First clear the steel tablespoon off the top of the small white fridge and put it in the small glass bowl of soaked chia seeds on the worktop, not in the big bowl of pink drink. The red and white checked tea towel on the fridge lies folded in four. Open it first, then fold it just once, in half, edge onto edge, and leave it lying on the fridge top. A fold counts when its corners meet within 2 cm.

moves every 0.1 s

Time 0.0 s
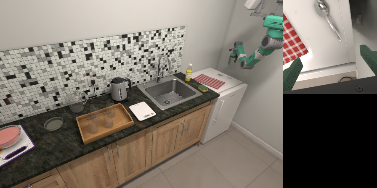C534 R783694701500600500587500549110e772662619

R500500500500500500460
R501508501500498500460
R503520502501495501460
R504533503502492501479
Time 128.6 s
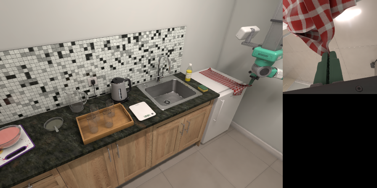C534 R813733631462588471582547533002e858675565

R518532498506495506500
R513522499505497505500
R508512500
R503504500
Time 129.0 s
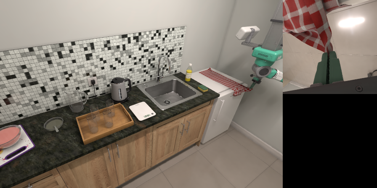C534 R819743630456586475577550540002e855681560

hold
hold
R500500500500499500500
hold
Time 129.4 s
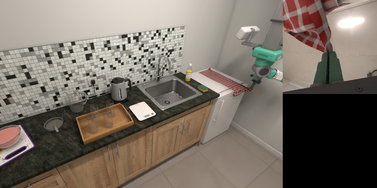C534 R819744630457587475577550540002e855681560

hold
R503494503
R507489506
R509495506
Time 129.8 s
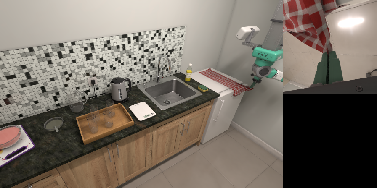C534 R821741632457587475577550540002e856680561

R508506504500500500540
R505509501500500500540
R502504500500500500538
hold
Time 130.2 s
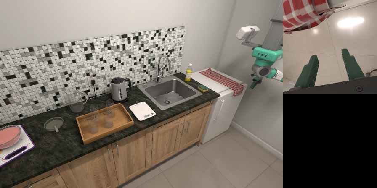C534 R823743632457587475577550540054e856681562

hold
hold
R500498500
R500485501
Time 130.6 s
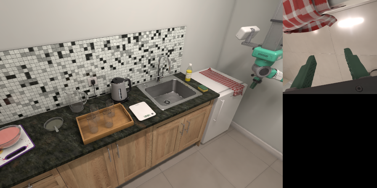C534 R823743632457587475577550540054e856681562

R499472503500500500506e505484501
R494465511501500498500
R486468520502500497500
R476478534503500496500
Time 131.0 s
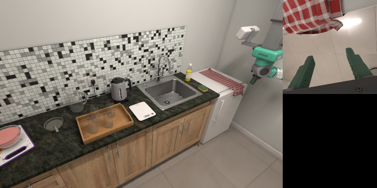C534 R819730638460588476578547541060e858674565

R470488543503500495500
R467494549503500494500e497495554
R466496549504500494500e494493554
R467496549504500494500e491493553
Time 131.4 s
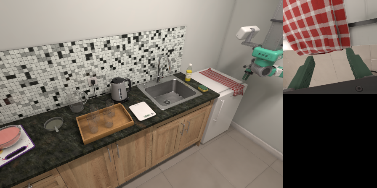C534 R806727657467592480582538543060e857672585

R467495550504500494500e487493554
R467495550504501494500e483492554
R467495549505501494500e479491553
R466495549505500494500e475492552
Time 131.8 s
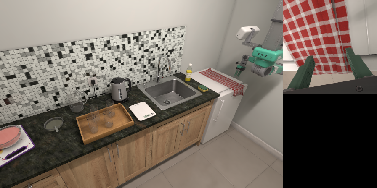C534 R792725677475596485585529544060e850669608

R467495550504500494500e472490550
R467495549504500494500e468490549
R467495550505500493500e464488548
R467495550505500493500e460488546
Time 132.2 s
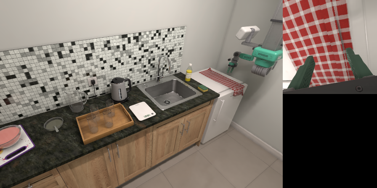C534 R779723697484598490587519546060e837665628

R467495550504500493500e457487542
R468495550504500493500e453489539
R467495550505500494500e450489536
R468495549505500494500e447489532
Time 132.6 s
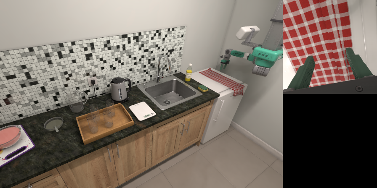C534 R765721717492600495588509547060e818660645

R471495546504500494500e443490530
R475496539504500494500e448492523
R482497530
R489498520503501497500
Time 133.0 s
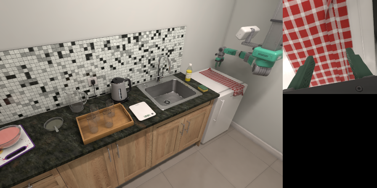C534 R756719731498600498588502547060e797657654

R493499514
R497499507501500498500
hold
hold
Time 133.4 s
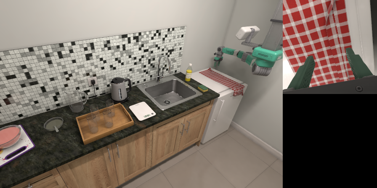C534 R754719734500600499588500547060e792656656

hold
hold
R496512501502500501460
R492524502504500501460
R488534503505500501460
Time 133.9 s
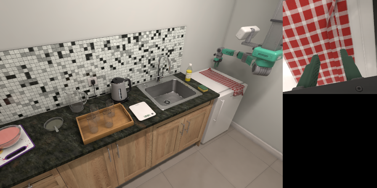C534 R753723734500600502588499547029e792659656

R487536504506500501479
R488535503506500501500e499517498
R491531501504500501500e499513497
R495526502503500501500e497511499
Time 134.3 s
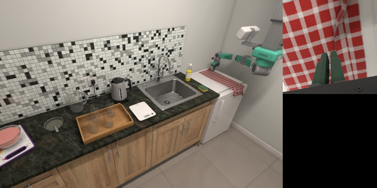C534 R748737735498600509588497546006e791666655

R497524501
R499520500
R500517500
R500511500
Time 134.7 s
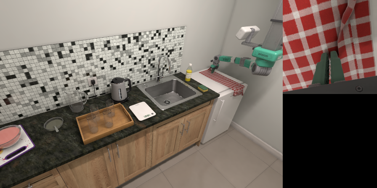C534 R748746735498599510588497547006e789670655

hold
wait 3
R500501500
R501501501500500500515
R502501502
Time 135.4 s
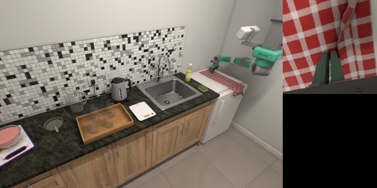C534 R748746736498599510588497547007e789671655

R504501502500500500528
R505501502
R507501503500500500514
R508501504
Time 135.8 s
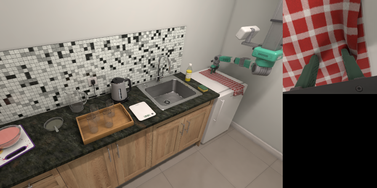C534 R750746737498599510588497547048e788671655

R507501504500500500514
R508501503
R508501503501500500514
R509501504
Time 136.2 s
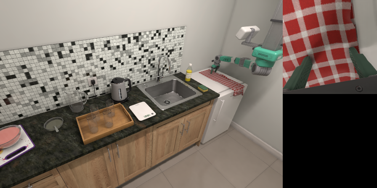C534 R753746738497599510588498547076e789671654

R508501504500500499514
R508501504
R507502503
R507501502
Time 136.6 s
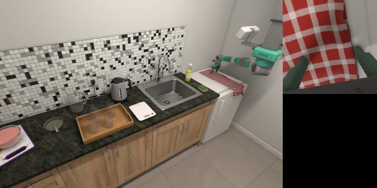C534 R756746740497599510588498547090e788671655

R505501502
hold
hold
hold
hold
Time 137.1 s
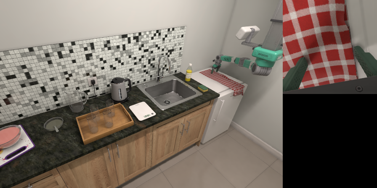C534 R757746740498599510588498547090e787671655

R500489499
R497479498500500500520
R486478493498500499500
R473485488495500499500
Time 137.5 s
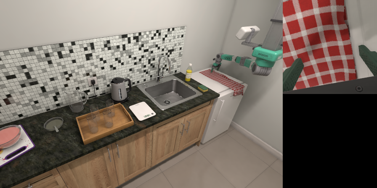C534 R755740739498600509588497547110e789668655

R466495484494500498500
R468502485494501498500
R477510488495501499500
R486516492497500500500
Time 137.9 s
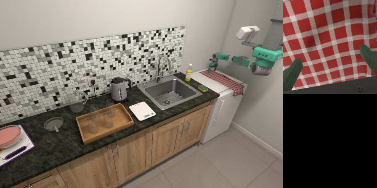C534 R743740734500600502589499546110e781668656

R494519496
R498517499
R499511501
hold
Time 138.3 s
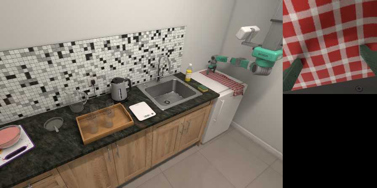C534 R741746733500600500589500546110e778672656

hold
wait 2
R501502500
R502502497
R510503484
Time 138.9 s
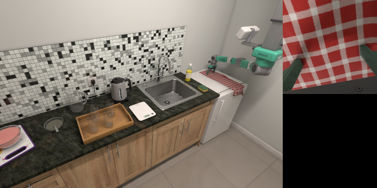C534 R741746732500600501589500547110e779672656

R519503469
R526503458
R525504456499499499500
R524504456
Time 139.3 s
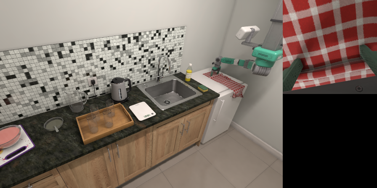C534 R750746717500600501588500547110e801675650

R525504457
R526505456
R525505456499499499500
R524505456
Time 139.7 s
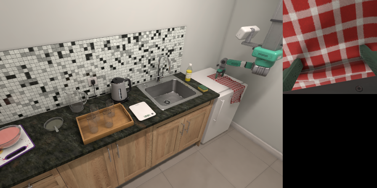C534 R759746701500600501588500547110e818678640

R525505455
R526505455499499499500
R526505456
R525504456
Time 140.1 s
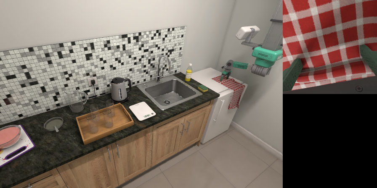C534 R769746685500600501588500548110e832681628

R525504456
R525504456499499499500
R524504456
R524504456
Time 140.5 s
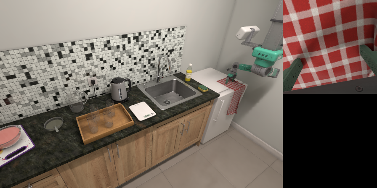C534 R778746668500600501587500549110e843683613

R523504458
R516504472
R507504487
hold
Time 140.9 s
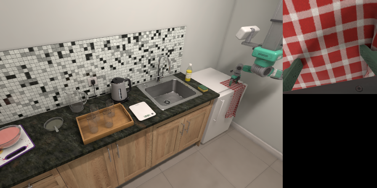C534 R783746659500600501587500549110e848683602

hold
hold
hold
hold
